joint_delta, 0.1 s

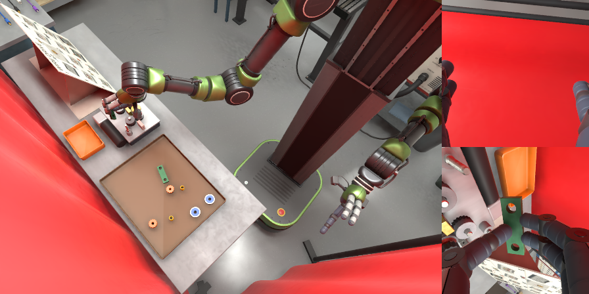R joints 33 17 101 -19 -110 -18, 535 -582 1013, 53 -50 -69, 75 -9 65, 8, tips 0 -12 144, 12 13 145, -12 13 145. L joints -7 -55 140 -11 -32 13, 359 214 1069, 100 0 7, 7 0 -100, 126, tips 0 75 145, 12 -74 147, -12 -74 147. Torso joints 694. Base. Camera 721 22 1857, -36 -24 -90, -67 74 7

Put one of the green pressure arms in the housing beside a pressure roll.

R478552415276510271492t500519490i500490496m500488496 L499500500498500502500i500500500m500500500 B500500500
